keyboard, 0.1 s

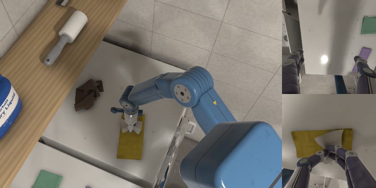R -12 1251 578, 1 100 0, 8 0 100, 0, tips 0 -9 145, 12 4 146, -12 5 146. L -349 1091 54, 0 100 0, 39 0 92, 126, tips 0 75 145, 12 -74 147, -12 -74 147. Camera 1320, 2 86 51, 100 -2 0

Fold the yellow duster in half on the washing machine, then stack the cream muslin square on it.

R> a1 f8 s9
